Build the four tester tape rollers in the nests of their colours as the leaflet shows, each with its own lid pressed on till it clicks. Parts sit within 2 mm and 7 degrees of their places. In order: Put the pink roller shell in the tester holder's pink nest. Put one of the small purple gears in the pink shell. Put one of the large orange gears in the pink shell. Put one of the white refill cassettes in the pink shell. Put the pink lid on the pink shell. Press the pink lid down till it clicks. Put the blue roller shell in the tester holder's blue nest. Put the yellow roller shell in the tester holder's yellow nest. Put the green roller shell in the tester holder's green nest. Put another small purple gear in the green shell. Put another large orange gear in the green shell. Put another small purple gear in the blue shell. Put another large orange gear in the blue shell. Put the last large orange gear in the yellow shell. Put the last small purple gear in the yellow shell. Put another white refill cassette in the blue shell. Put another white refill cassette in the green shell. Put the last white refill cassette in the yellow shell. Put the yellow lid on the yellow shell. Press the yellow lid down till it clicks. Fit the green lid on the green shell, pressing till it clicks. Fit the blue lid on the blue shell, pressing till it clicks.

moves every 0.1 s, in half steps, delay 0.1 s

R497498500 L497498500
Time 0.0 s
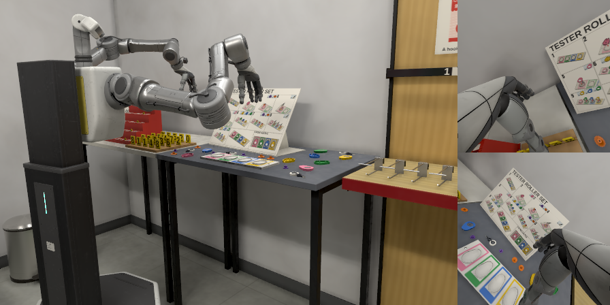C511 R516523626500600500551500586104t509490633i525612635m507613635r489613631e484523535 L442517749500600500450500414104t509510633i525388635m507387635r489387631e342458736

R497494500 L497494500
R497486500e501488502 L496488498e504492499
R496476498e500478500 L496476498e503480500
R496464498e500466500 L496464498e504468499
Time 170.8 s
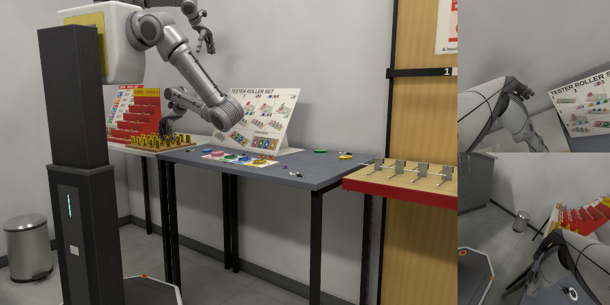C511 R425568664494600492424501565014t516529622i518572624m507547580r489543571e494532581 L469464740500600500449500414104t509510633i525388635m507387635r489387631e369405727

hold
R497498500 B496500500
B485500500
B470499500
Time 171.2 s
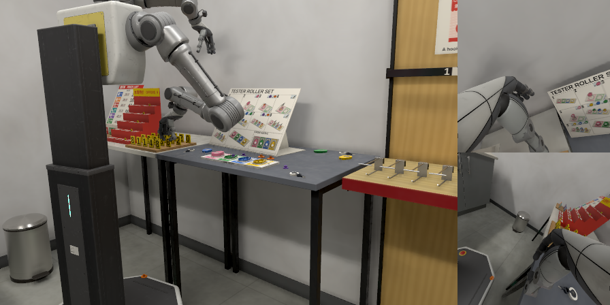C511 R425568664494600492424500565014t516529622i518572624m507547580r489543571e494532580 L469465739500600500449500414104t509510633i525388635m507387635r489387631e368405726

B455499500
B445499501
B441500501
R497498500500500500500 B444500501
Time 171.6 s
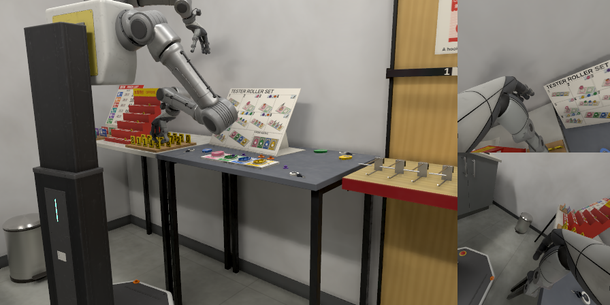C511 R417568649494599492424500565014t516529622i518572624m507547580r489543571e486532566 L460464725500600500450500414104t509510633i525388635m507387635r489387631e360404712

B452500500
B464499500
B481500500
hold
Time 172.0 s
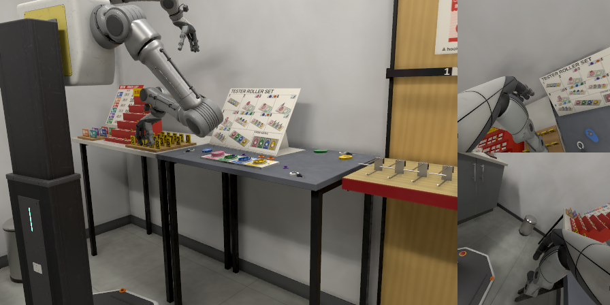C511 R406568631494600492424500565014t516529622i518572624m507547580r489543571e476532549 L449464707500600500450500414104t509510633i525388635m507387635r489387631e351405695

hold
hold
hold
hold
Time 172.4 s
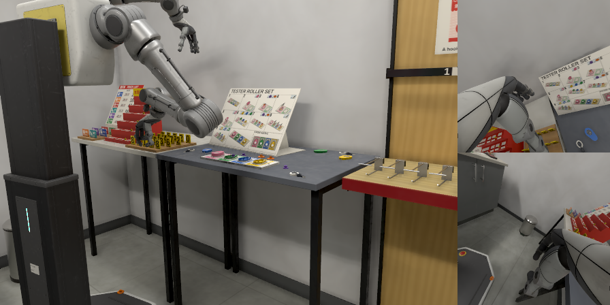C511 R406568632493599492424500565014t516529622i518572624m507547580r489543571e475532548 L450465708500600500450499414104t509510633i525388635m507387635r489387631e350405694

L494494492
R497500500 L497502500
R500508503e502506506 L498510504e504514502
R500514503e502514503 L498516504e503520500
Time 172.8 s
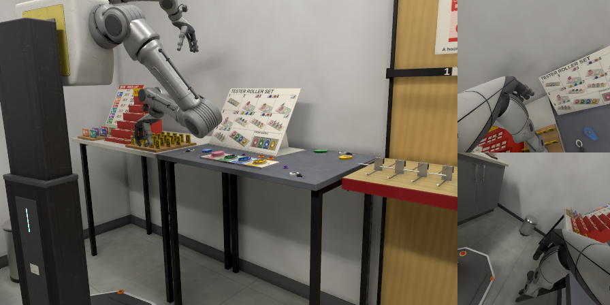C511 R405568630494599492424500565014t516529622i518572624m507547580r489543571e475532548 L449464706500600500450500414104t509510633i525388635m507387635r489387631e349405694

R498520501e502522503 L497520500e503526500
R499526498e502528503 L496524495e503532500
R498532497e502534503 L496530495e503538500
R498538497e502540503 L496538498e503544500
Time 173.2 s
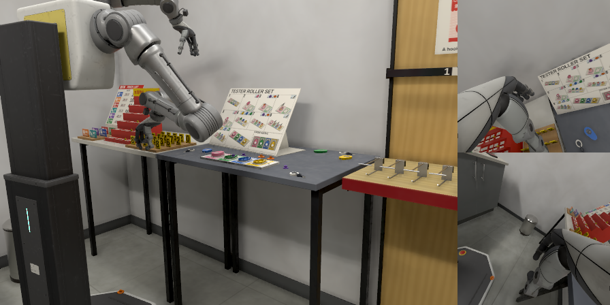C511 R406573631494599492424500565014t516529622i518572624m507547580r489543571e475536548 L449469707500600500450500414104t509510633i525388635m507387635r489387631e349409694

R497544500e500544503 L497544500e504548502
R498552501e498546501 L497552500e504552502
R497554500e498546501 L497554500e502552503
R497550500e500544500 L496550498e502552503
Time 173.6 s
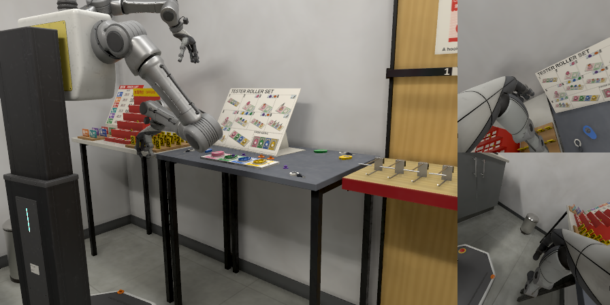C511 R406582631493599492424500565014t516529622i518572624m507547580r489543571e475545548 L449478707500600500450500414104t509510633i525388635m507387635r489387631e350418694

R497544500e501542502 L496542498e502548503
R497538500e502540503 L496536498e503544500
R498538497e502540503 L496538498e503544500
R499540498e502542503 L496540498e503546500
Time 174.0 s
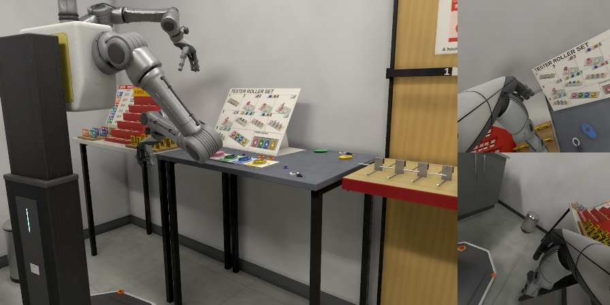C511 R406592631494599492424500565014t516529622i518572624m507547580r489543571e475554548 L449488707500600500450500414104t509510633i525388635m507387635r489387631e350428694

R497544500e501544502 L497544500e503548500
R497542500e501544504 L497540500e503548500
R497542500e502544503 L497542500e503548500
R499544498e502544503 L496544498e503550500
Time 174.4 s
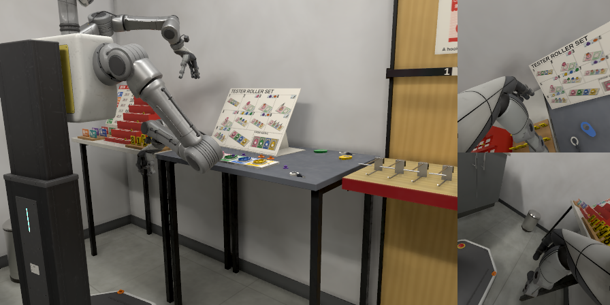C511 R406601631494599492424500565014t516529622i518572624m507547580r489543571e475563547 L449497707500600500450500414104t509510633i525388635m507387635r489387631e350436694

R499542498e502544503 L496542498e503550500
R497544500e500544503 L497544500e504550502
R497542500e500542503 L497542500e504548502
R497542500e501542502 L497542500e503546500
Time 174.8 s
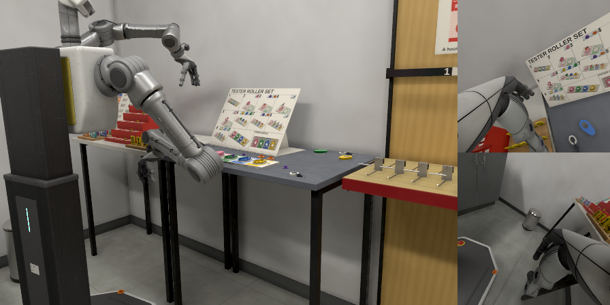C511 R406610631494599492424500565014t516529622i518572624m507547580r489543571e475573548 L449506707500600500450500414104t509510633i525388635m507387635r489387631e349446694

R499540498e502542503 L496540498e503546500
R499540498e502544503 L496540498e503548500
R499544498e501544502 L498542497e503548500
R498544501e501544504 L499542498e503548500
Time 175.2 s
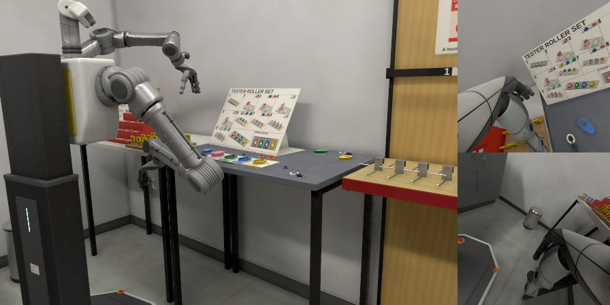C511 R406619631494599492424500565014t516529622i518572624m507547580r489543571e475582547 L449515707500600500450500414104t509510633i525388635m507387635r489387631e349455694

R497542500e501544504 L497542500e503548500
R497542500e501544504 L497542500e503548500
R499542498e501544502 L496542498e503548500
R499544498e501544502 L496544498e503550500
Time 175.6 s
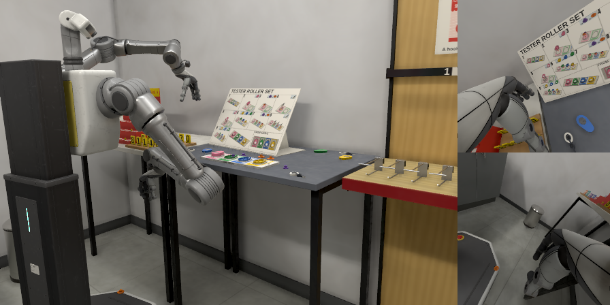C511 R405628631494599492424500565014t516529622i518572624m507547580r489543571e475591548 L449525707500600500450500414104t509510633i525388635m507387635r489387631e350464694

R499544498e501544502 L497544500e503550500
R497544500e501544504 L497542500e503548500
R498542501e501544504 L497540500e503548500
R498542501e501544504 L497540500e503548500
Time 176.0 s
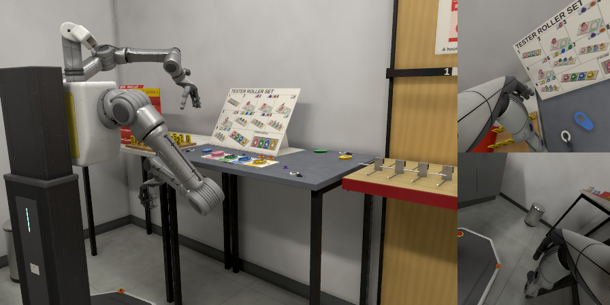C511 R406637631494599492424500565014t516529622i518572624m507547580r489543571e475600548 L449534707500600500450500414104t509510633i525388635m507387635r489387631e350473694

R499544498e501544502 L497544500e504550502
R499544498e501544502 L498544497e503550500
R499544498e501544502 L498544497e503548500
R497542500e500544503 L497542500e503548500
